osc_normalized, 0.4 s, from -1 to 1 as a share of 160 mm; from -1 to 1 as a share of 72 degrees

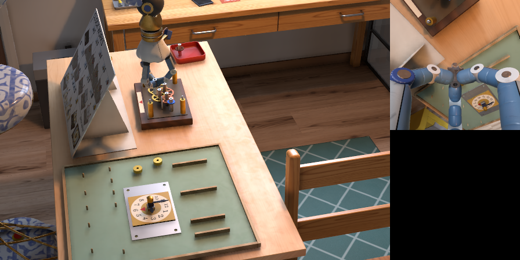R 586 -106 197, 0 0 -100, 40 -92 0, 7, tips 0 -11 132, 10 6 132, -10 6 132. Base. Camera 420 -1661 1183, 14 79 -59, 98 -19 -2

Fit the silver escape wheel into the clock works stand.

[0.154, 0.504, -0.208, -0.001, 0.000, 0.147, 1.00, 0.000, 0.000, 0.000, 0.000, 0.000, 0.000, 0.000, 0.000, 0.000, 0.000, 0.000, 0.000]
